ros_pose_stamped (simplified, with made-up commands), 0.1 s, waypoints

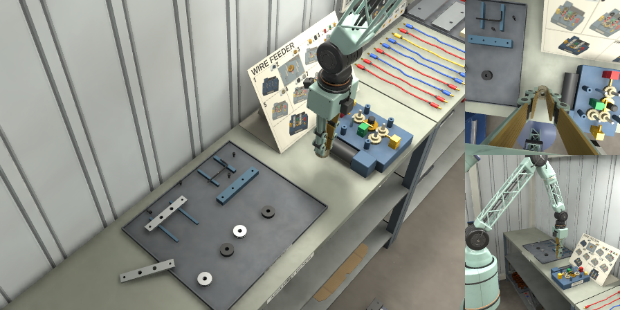R 678 -5 910, 0 2 -100, -1 -100 -2, 22. Base. Camera 122 929 2099, 46 -46 -76, -73 -69 -3
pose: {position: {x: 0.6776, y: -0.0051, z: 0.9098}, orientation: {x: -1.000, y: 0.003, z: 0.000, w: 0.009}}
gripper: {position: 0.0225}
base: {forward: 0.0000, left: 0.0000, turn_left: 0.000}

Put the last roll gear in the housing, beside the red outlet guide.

pose: {position: {x: 0.6895, y: -0.0903, z: 0.9198}, orientation: {x: -1.000, y: 0.004, z: 0.001, w: -0.002}}
gripper: {position: 0.0005}
base: {forward: -0.0005, left: 0.0000, turn_left: 0.000}
